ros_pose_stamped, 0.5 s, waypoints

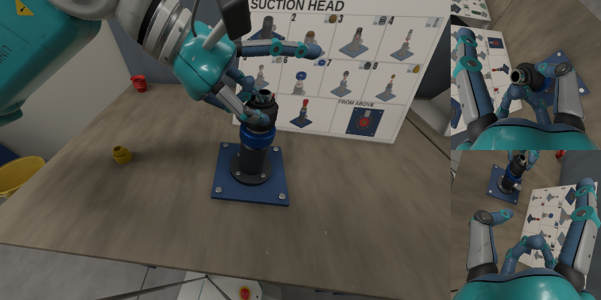R 398 -181 284, 18 69 -71, 97 -25 0, 56, tips 0 -35 123, 87 0 115, 0 34 123, 17 0 79. L 364 31 169, 22 -74 -63, -96 -29 0, 43, tips 0 27 123, 88 0 115, 0 -29 125, 17 0 79. Base. Head 16 48. Camera 152 22 302, 64 18 -74, 27 -96 0
right_pose: {position: {x: 0.3980, y: -0.1813, z: 0.2843}, orientation: {x: -0.732, y: -0.564, z: -0.302, w: 0.235}}
right_gripper: {position: 0.0557}
right_thumb: {thumb_x: 0.0000, thumb_y: -0.0347, thumb_z: 0.1228}
right_index: {index_x: 0.0874, index_y: 0.0000, index_z: 0.1150}
right_middle: {middle_x: 0.0000, middle_y: 0.0344, middle_z: 0.1230}
right_ring: {ring_x: 0.0174, ring_y: 0.0000, ring_z: 0.0793}
left_pose: {position: {x: 0.3642, y: 0.0313, z: 0.1686}, orientation: {x: 0.725, y: -0.539, z: 0.342, w: 0.257}}
left_gripper: {position: 0.0435}
left_thumb: {thumb_x: 0.0000, thumb_y: 0.0274, thumb_z: 0.1225}
left_index: {index_x: 0.0879, index_y: 0.0000, index_z: 0.1150}
left_middle: {middle_x: 0.0000, middle_y: -0.0294, middle_z: 0.1245}
left_ring: {ring_x: 0.0170, ring_y: 0.0000, ring_z: 0.0792}
base: {forward: 0.0000, left: 0.0000, turn_left: 0.000}
head: {pan: 0.278, tilt: 0.837}

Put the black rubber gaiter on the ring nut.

right_pose: {position: {x: 0.3984, y: -0.1814, z: 0.2841}, orientation: {x: -0.732, y: -0.564, z: -0.302, w: 0.236}}
right_thumb: {thumb_x: 0.0000, thumb_y: -0.0349, thumb_z: 0.1220}
right_index: {index_x: 0.0874, index_y: 0.0000, index_z: 0.1153}
right_middle: {middle_x: 0.0000, middle_y: 0.0338, middle_z: 0.1234}
right_ring: {ring_x: 0.0173, ring_y: 0.0000, ring_z: 0.0799}
left_pose: {position: {x: 0.3676, y: 0.0319, z: 0.1665}, orientation: {x: 0.726, y: -0.540, z: 0.341, w: 0.255}}
left_gripper: {position: 0.0284}
left_thumb: {thumb_x: 0.0000, thumb_y: 0.0221, thumb_z: 0.1206}
left_index: {index_x: 0.0873, index_y: 0.0000, index_z: 0.1151}
left_middle: {middle_x: 0.0000, middle_y: -0.0226, middle_z: 0.1228}
left_ring: {ring_x: 0.0169, ring_y: 0.0000, ring_z: 0.0791}
